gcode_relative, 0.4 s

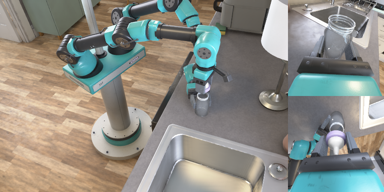R 809 -79 166, 0 0 -100, 15 -99 0, 52. L 802 -75 53, 74 -67 -10, -67 -74 0, 57. Camera 1237 -789 939, -53 47 -70, 73 68 -10

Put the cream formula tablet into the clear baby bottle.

T1 G91 G1 X-26.9 Y-47.3 Z-0.5 A-0.1 B0.0 C-1.8 S44.0
T2 G91 G1 X-1.1 Y1.1 Z-0.1 A0.0 B0.0 C0.0 S82.0
